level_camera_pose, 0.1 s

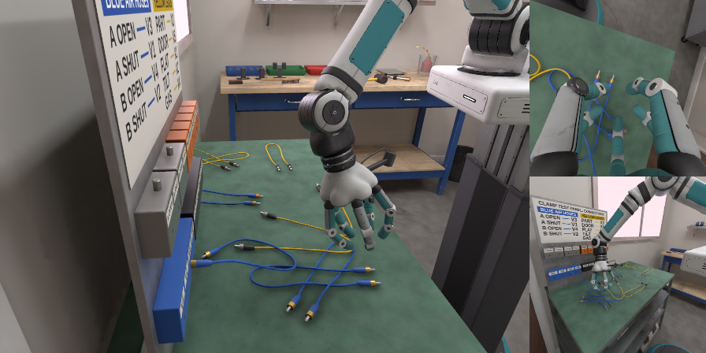R 194 392 540, 37 92 -13, -54 10 -83, 50, tips 0 -33 147, 32 -10 147, 20 27 146, -19 27 146, -31 -10 146. Base. Camera 520, 0 45 90, 100 -1 0
R549598385537592487446510417050t500500500i500500500m500500500r500500500l500500500 B500500500

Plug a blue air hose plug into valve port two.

R546607384541591495463512408050r501500500
